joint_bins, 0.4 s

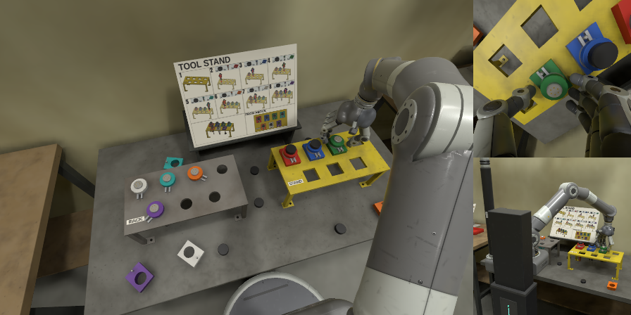R joints 29 45 -8 76 -11 70 -105, 611 -357 180, 1 3 -100, 68 73 3, 62, tips 0 -43 176, 30 41 178, 0 42 179, -30 41 178. Torso joints 756. Base. Camera 222 151 839, 52 -14 -84, -27 -96 0

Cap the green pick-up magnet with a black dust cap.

127 123 127 125 124 138 126 105 128 128 128 128 128 128 128 128 128 128 129 128 128 128 128 128
